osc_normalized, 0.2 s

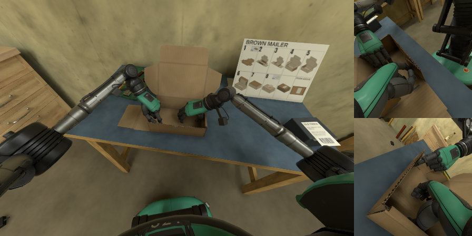R 481 -139 817, 17 0 -99, 18 98 4, 56, tips 9 14 123, 21 85 125, 4 86 125, -12 88 121, -27 88 109. L 492 55 837, -13 18 -97, 44 89 11, 0, tips 32 -78 94, 24 -106 123, 5 -41 64, -10 -37 59, -22 -37 54. Base. Head -9 43. Camera 137 -11 1278, 62 -11 -77, -15 -99 2

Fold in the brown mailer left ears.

[0.000, 0.000, 0.000, 0.000, -0.006, 0.011, -0.31, 0.000, 0.000, 0.000, 0.000, 0.000, 0.000, 0.000, 0.000, 0.000, 0.000, 0.000, 0.000, 0.000, 0.000, 0.000, 0.117, 0.048, 0.168, -0.147, -0.109, 0.097, 1.00, 0.000, 0.000, 0.000, -0.007, -0.003, -0.002, 0.000, 0.000, 0.000, 0.000, 0.000, 0.000, 0.000, 0.000, 0.000, 0.000, 0.000, 0.000, 0.000, 0.000]
